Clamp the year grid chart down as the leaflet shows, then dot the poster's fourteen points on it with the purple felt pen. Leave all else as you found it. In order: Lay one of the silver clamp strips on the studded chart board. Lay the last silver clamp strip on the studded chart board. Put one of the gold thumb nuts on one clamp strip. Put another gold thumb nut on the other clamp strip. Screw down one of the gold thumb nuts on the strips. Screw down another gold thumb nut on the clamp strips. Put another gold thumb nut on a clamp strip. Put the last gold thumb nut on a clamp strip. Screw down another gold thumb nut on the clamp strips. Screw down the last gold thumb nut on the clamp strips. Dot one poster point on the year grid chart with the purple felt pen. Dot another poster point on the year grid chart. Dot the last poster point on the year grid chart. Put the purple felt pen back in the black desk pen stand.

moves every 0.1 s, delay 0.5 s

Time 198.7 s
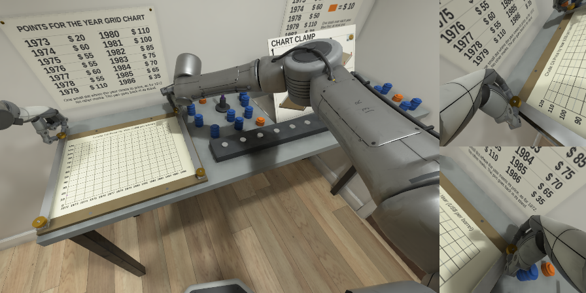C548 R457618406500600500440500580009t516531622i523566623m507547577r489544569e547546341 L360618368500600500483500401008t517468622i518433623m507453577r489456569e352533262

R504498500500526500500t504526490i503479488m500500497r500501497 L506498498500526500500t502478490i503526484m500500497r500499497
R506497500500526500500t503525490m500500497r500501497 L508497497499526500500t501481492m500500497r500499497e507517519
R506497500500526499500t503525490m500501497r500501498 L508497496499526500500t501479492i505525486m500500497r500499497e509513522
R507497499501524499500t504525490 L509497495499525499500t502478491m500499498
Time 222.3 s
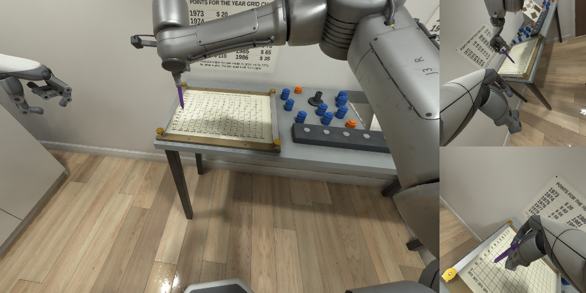C548 R466581393499600501488499599000t518539622i519563624m507548568r489547560e555520338 L394573347500600500423500437020t516475622i517424623m507453580r489456571e352518249

R501503498t501511496
R501504499t501511496
R501504499t501511496e496500500
R501498499t501511496e496499500
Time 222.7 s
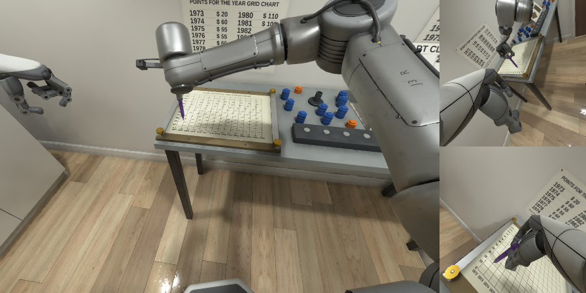C548 R465591392497600504488496599000t518539622i519563624m507548568r489547560e556527339 L394573347500600500423500437020t516475622i517424623m507453580r489456571e352518248

R502493500e498499500
R505493507e500499500
R509495516
R514497528
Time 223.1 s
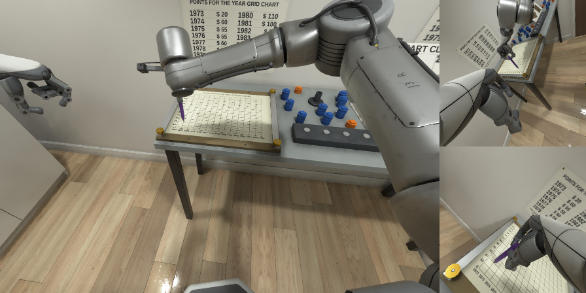C548 R465593392497600504488496599000t518539622i519563624m507548568r489547560e556529340 L394573347500600500423500437020t516475622i517424623m507453580r489456571e352518248

R517498535
R516498531
R512498522
R508499513
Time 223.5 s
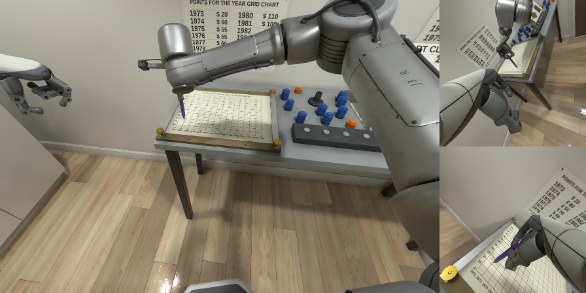C548 R466592394498600504488496599000t518539622i519563624m507548568r489547560e556527339 L394573347500600500423500437020t516475622i517424623m507453580r489456571e352518248

R505501507
R503503503
R501503500
R501504499e496501500
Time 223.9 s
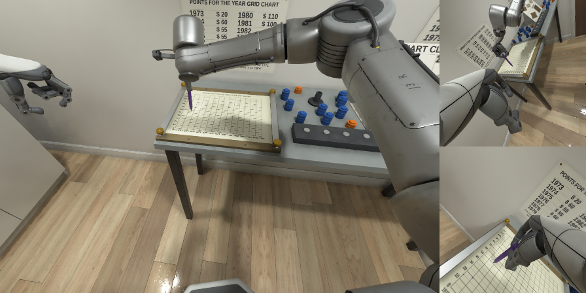C548 R472591407498600503488497599000t518539622i519563624m507548568r489547560e557529339 L394573347499600500423500437020t516475622i517424623m507453580r489456571e352518248

R501504499
R501498499
R503493498
R511493493
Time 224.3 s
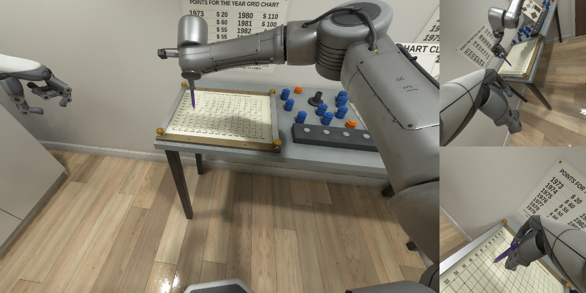C548 R474592410498600503488496599000t518539622i519563624m507548568r489547560e558531340 L394573347500600500423500437020t516475622i517424623m507453580r489456571e352518248

R518496488
R515498490
R508499496
R502500499
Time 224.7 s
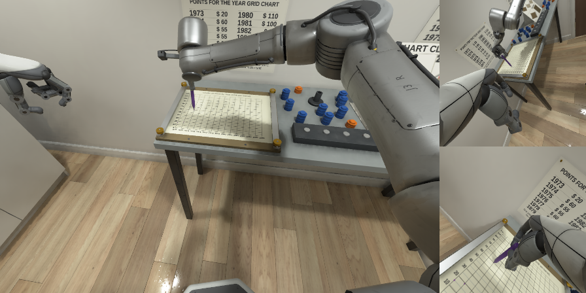C548 R474593410497600504488496599000t518539622i519563624m507548568r489547560e557530340 L394573347500600500423500437020t516475622i517424623m507453580r489456571e352518248

hold
hold
hold
hold
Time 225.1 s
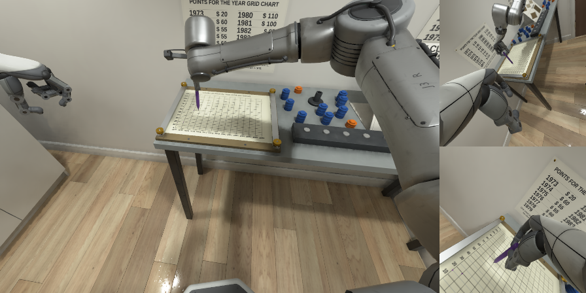C548 R479591407497600504488495599000t518539622i519563624m507548568r489547560e563529339 L394573347499600500423500437020t516475622i517424623m507453580r489456571e351518248

hold
R501500499501500500500
R501502499502500500500
R502504499
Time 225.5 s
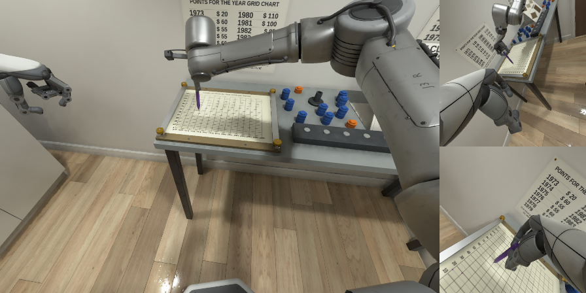C548 R479592407498600504488496599000t518539622i519563624m507548568r489547560e564529339 L394573347500600500423500437020t516475622i517424623m507453580r489456571e352518248

R502504499
R501499499
R502493498
R511493497
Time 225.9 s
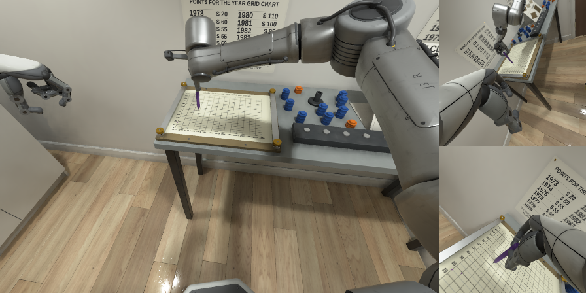C548 R479592407498600505488495599000t518539622i519563624m507548568r489547560e564529339 L394573347500600500423500437020t516475622i517424623m507453580r489456571e352518248

R520496496
R517500497
R508502499e502500500
R501504500
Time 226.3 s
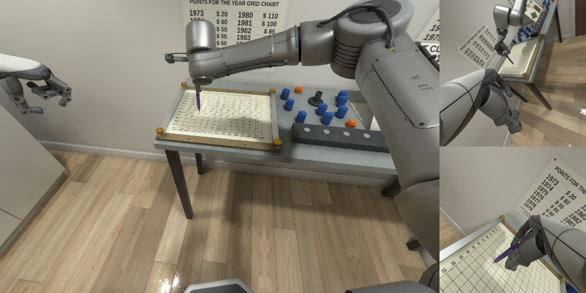C548 R479593407498600505488494599000t518539622i519563624m507548568r489547560e564530339 L394573347500600500423500437020t516475622i517424623m507453580r489456571e352518248

R500504499
R501499499
R504493499
R513493502
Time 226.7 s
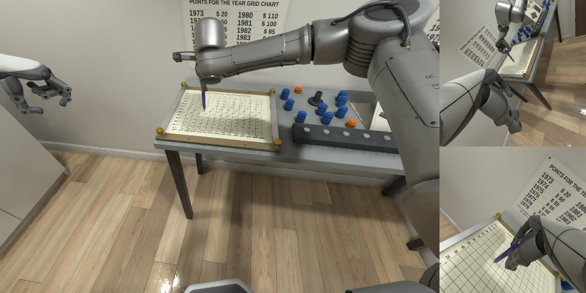C548 R485592406497600506488494599000t518539622i519563624m507548568r489547560e570529339 L394573347499600500423500437020t516475622i517424623m507453580r489456571e351518248

R521496504
R517501503
R508503501
R502505500
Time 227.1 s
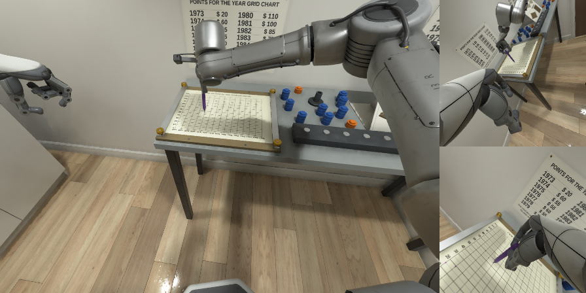C548 R485593406498600505488494599000t518539622i519563624m507548568r489547560e570529339 L394573347500600500423500437020t516475622i517424623m507453580r489456571e352518248

R501504499
R501499499
R503493498
R511493493e509494497
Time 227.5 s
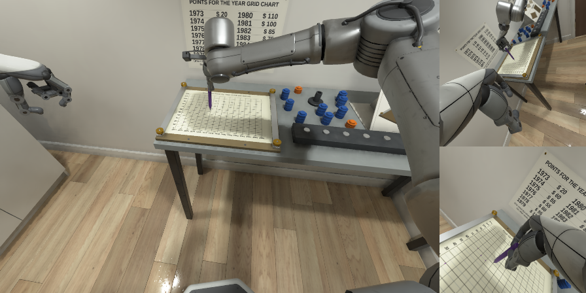C548 R491592408497600505488494599000t518539622i519563624m507548568r489547560e574529338 L394573347499600500423500437020t516475622i517424623m507453580r489456571e351518248

R518496488e517494495
R515500491
R508503496
R502505499
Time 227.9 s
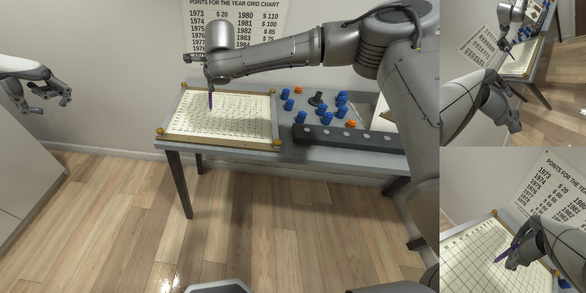C548 R491593408498600505488494599000t518539622i519563624m507548568r489547560e575530338 L394573347500600500423500437020t516475622i517424623m507453580r489456571e352518248

R500505499
R500498499
R502493499
R504493506
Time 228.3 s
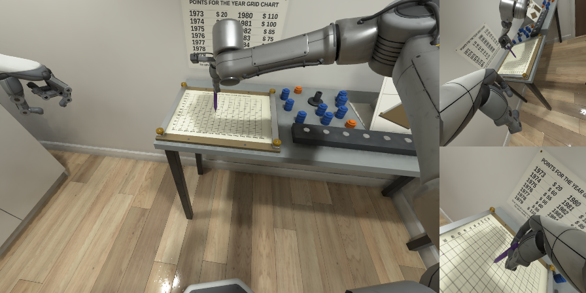C548 R496592405497600506488494599000t518539622i519563624m507548568r489547560e580527336 L394573347499600500423500437020t516475622i517424623m507453580r489456571e351518249

R507496514
R510498525
R514498534
R515498539e487506504
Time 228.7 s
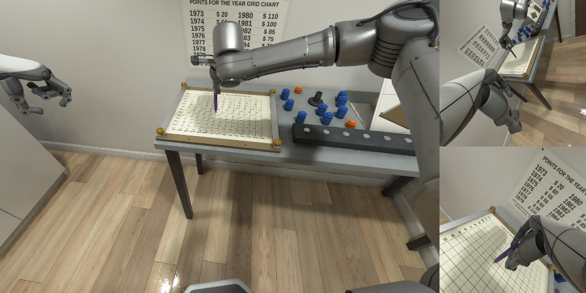C548 R496593405498600505488494599000t518539622i519563624m507548568r489547560e580528336 L394573347500600500423500437020t516475622i517424623m507453580r489456571e352518248

R515497538e486507504
R512497530e486506504
R509498520
R507500512
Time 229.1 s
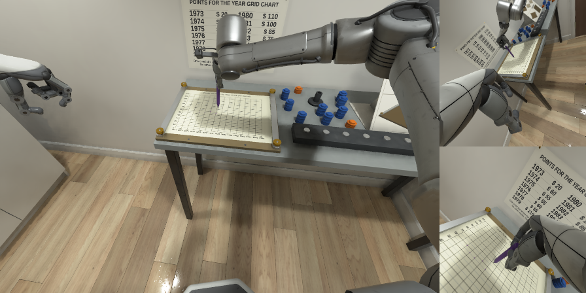C548 R499591413498600505488495599000t518539622i519563624m507548568r489547560e580529337 L394573347499600500423500437020t516475622i517424623m507453580r489456571e352518248

R505502507
R503502503
R501503500
R501504499501500500500
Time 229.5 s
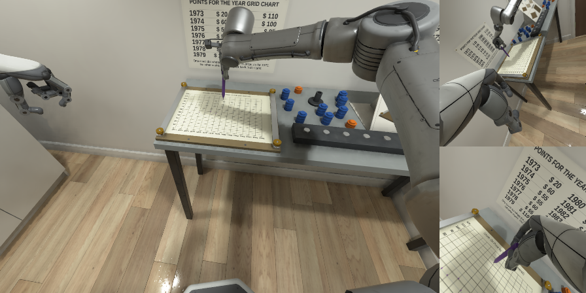C548 R504591427498600504488495599000t518539622i519563624m507548568r489547560e575531338 L394573347499600500423500437020t516475622i517424623m507453580r489456571e352518248

R501504499
R501499499
R503493498
R512493497
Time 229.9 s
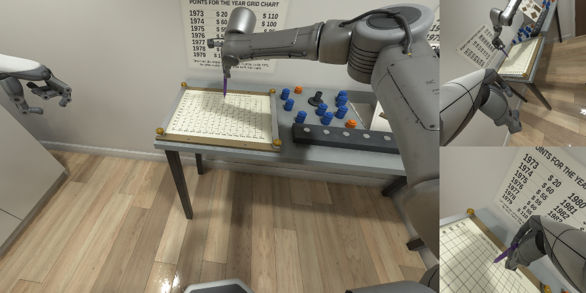C548 R505592431498600505488495599000t518539622i519563624m507548568r489547560e573532339 L394573347499600500423500437020t516475622i517424623m507453580r489456571e352518248

R520496496
R516499497
R507499498
R502499499
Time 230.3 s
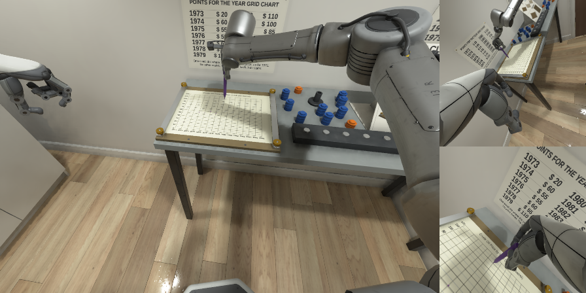C548 R505593431498600506488494599000t518539622i519563624m507548568r489547560e573533339 L394573347500600500423500437020t516475622i517424623m507453580r489456571e352518248

hold
hold
hold
R501500498
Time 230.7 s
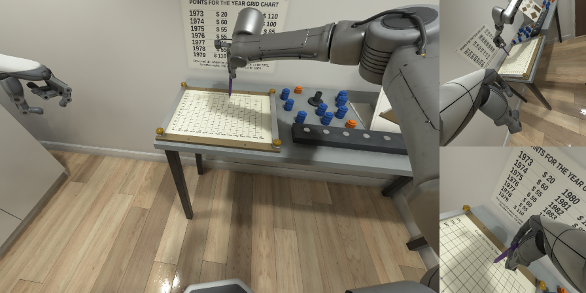C548 R511592430498600506488494599000t518539622i519563624m507548568r489547560e578532338 L394573347499600500423500437020t516475622i517424623m507453580r489456571e351518248

R500502498
R501505498
R501505498
R501499498
R503493497
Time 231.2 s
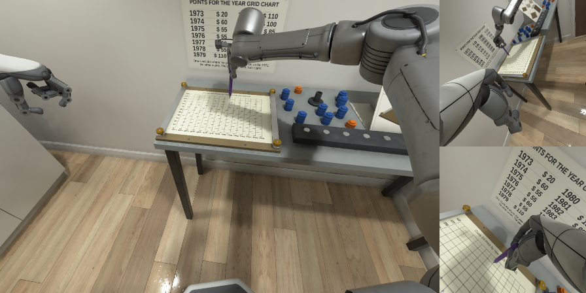C548 R511592430498600506488494599000t518539622i519563624m507548568r489547560e579532337 L394573347500600500423500437020t516475622i517424623m507453580r489456571e352518248

R510493489e512493495
R517496481e522492492
R515500484
R507503492
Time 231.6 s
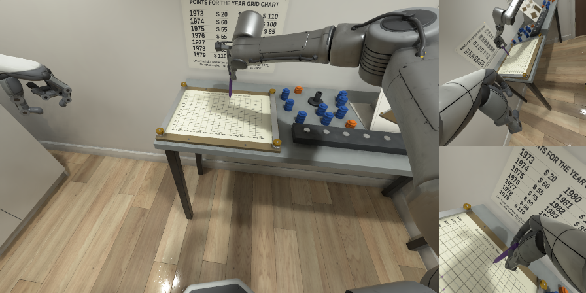C548 R511593429498600506488494599000t518539622i519563624m507548568r489547560e579533338 L394573347500600500423500437020t516475622i517424623m507453580r489456571e352518248

R501505498
R500505499
R501499499
R502493497
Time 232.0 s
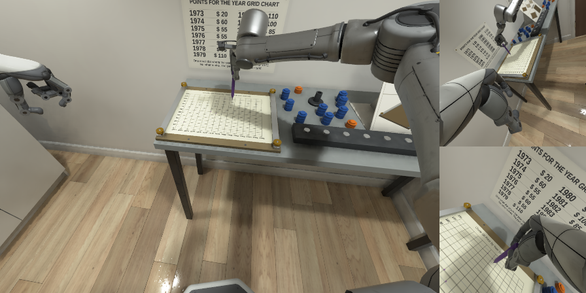C548 R515592425498600506488493599000t518539622i519563624m507548568r489547560e585530335 L394573347500600500423500437020t516475622i517424623m507453580r489456571e352518248

R505493492
R509496485
R512498481
R511499482
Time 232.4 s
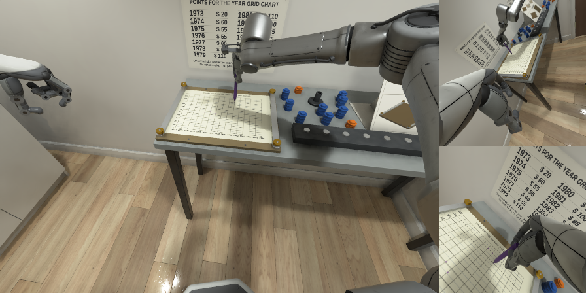C548 R516593424498600506488494599000t518539622i519563624m507548568r489547560e587531335 L394573347500600500423500437020t516475622i517424623m507453580r489456571e352518248

R508501488
R504504494
R501506498
R501505499
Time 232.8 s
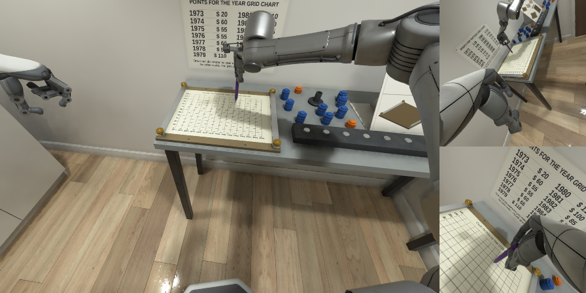C548 R518592421498600506488494599000t518539622i519563624m507548568r489547560e590529334 L394573347500600500423500437020t516475622i517424623m507453580r489456571e352518248

R501498499e497499501
R503493497e500496499
R510493489e510494494
R517496481e518494490
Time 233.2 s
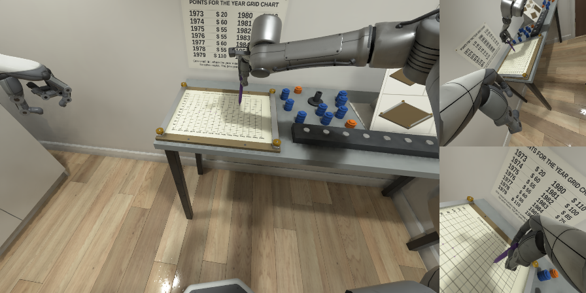C548 R521592416498600506488494599000t518539622i519563624m507548568r489547560e595529332 L394573347500600500423500437020t516475622i517424623m507453580r489456571e351518248

R515500484
R507503493
R502505498
R500505499
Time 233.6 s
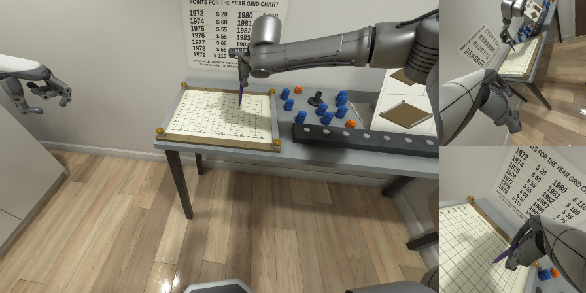C548 R521592416498600506488494599000t518539622i519563624m507548568r489547560e595529331 L394573347500600500423500437020t516475622i517424623m507453580r489456571e352518248

R501499499
R503493498
R511493493
R518497489
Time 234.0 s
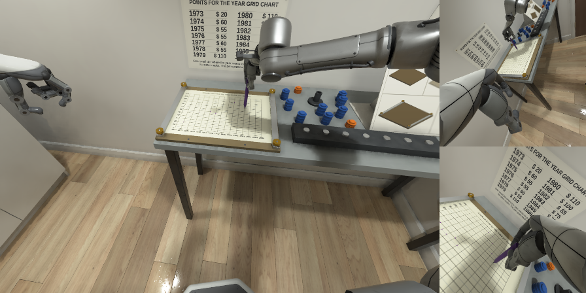C548 R526592410497600506488493599000t518539622i519563624m507548568r489547560e601527328 L394573347499600501423500437020t516475622i517424623m507453580r489456571e351518249

R515501491
R507503495
R502504498
R500504499
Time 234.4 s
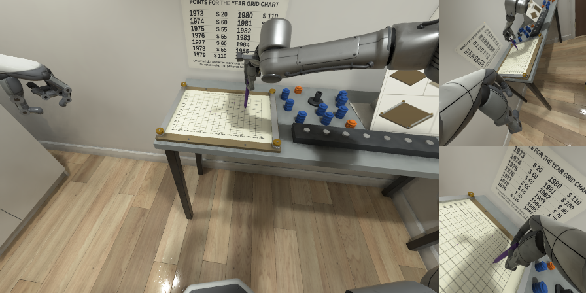C548 R526592410498600506488494599000t518539622i519563624m507548568r489547560e602527328 L394573347500600500423500437020t516475622i517424623m507453580r489456571e352518248

R500498499
R503493498
R511493493
R518496489
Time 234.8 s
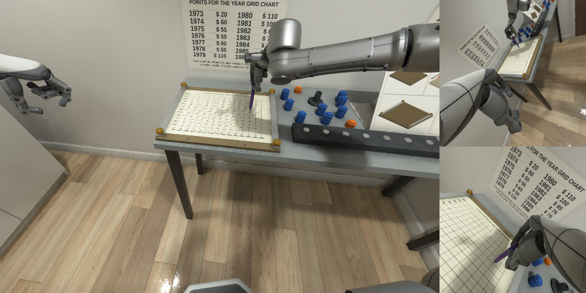C548 R531592407498600506488494599000t518539622i519563624m507548568r489547560e606527325 L394573347499600500423500437020t516475622i517424623m507453580r489456571e351518248

R515500491
R507503496
R502506499
R500505499
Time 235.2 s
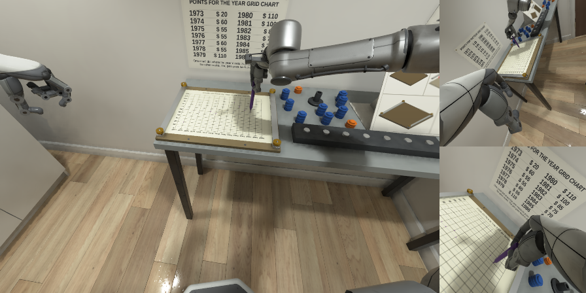C548 R531592407498600506488494599000t518539622i519563624m507548568r489547560e607527325 L394573347500600500423500437020t516475622i517424623m507453580r489456571e351518248

R500499499
R501493498e498494500
R503493493
R504495486
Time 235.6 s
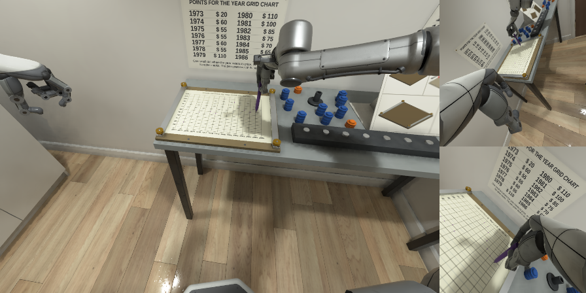C548 R536592404498600506488494599000t518539622i519563624m507548568r489547560e612527322 L394573347499600500423500437020t516475622i517424623m507453580r489456571e351518249

R506497476
R508497469
R507498472
R505499481
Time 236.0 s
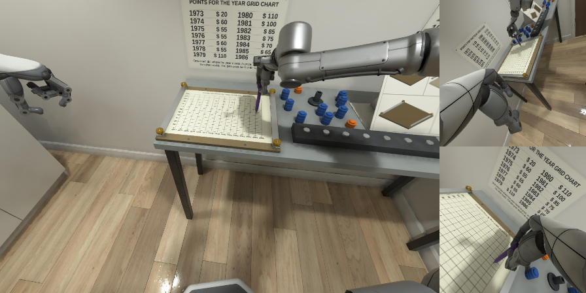C548 R537592404498600506488494599000t518539622i519563624m507548568r489547560e612527321 L394573347499600500423500437020t516475622i517424623m507453580r489456571e351518248

R503501488
R502503492
R501503495
R501503497
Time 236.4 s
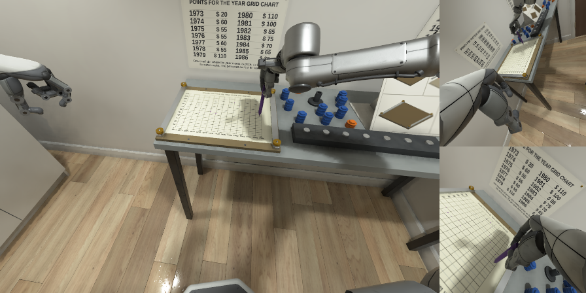C548 R539591395498600506488493599000t518539622i519563624m507548568r489547560e617525317 L394573347500600500423500437020t516475622i517424623m507453580r489456571e351518248

R501504499
R501504499
R500499499
R500493499
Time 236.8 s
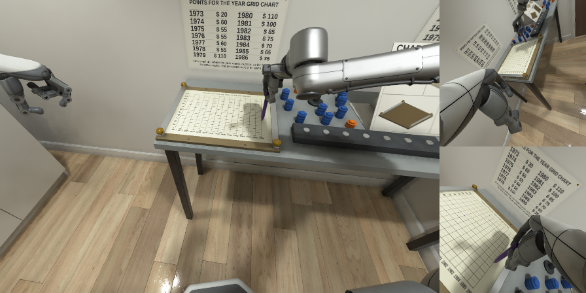C548 R540592389498600506488494599000t518539622i519563624m507548568r489547560e620526314 L394573347500600500423500437020t516475622i517424623m507453580r489456571e351518249

R501493499
R501496499e499496500
Re498498501
hold
